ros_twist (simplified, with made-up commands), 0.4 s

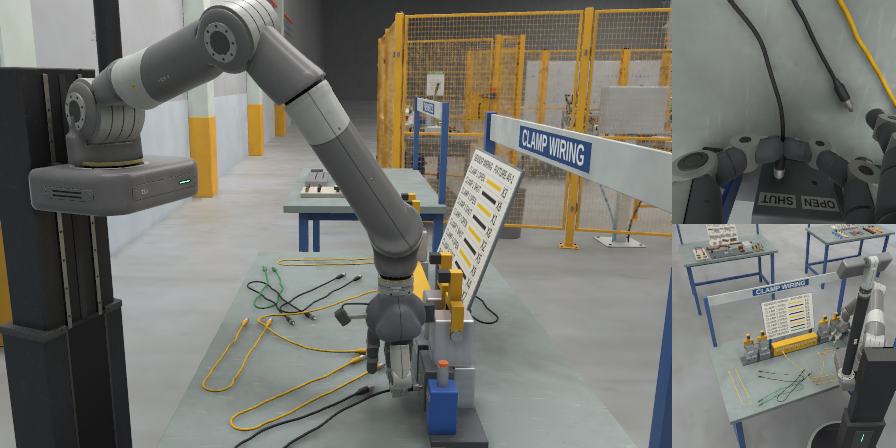R 654 -4 895, 2 1 -100, -44 90 0, 0, tips 0 -13 159, 30 95 176, 0 8 161, -30 95 176. Base. Camera 934 -948 1409, -37 90 -22, 92 38 0

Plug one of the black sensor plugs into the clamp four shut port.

twist: {linear: {x: 0.010, y: 0.007, z: 0.008}, angular: {x: 0.01, y: -0.02, z: 0.01}}
gripper: {position: 0.001}
thumb: {thumb_x: 0.000, thumb_y: 0.003, thumb_z: -0.002}
index: {index_x: 0.000, index_y: -0.003, index_z: 0.001}
middle: {middle_x: 0.000, middle_y: 0.000, middle_z: 0.000}
ring: {ring_x: 0.000, ring_y: -0.003, ring_z: 0.000}
cmd_vel: {linear: {x: 0.000, y: 0.000}, angular: {z: 0.000}}
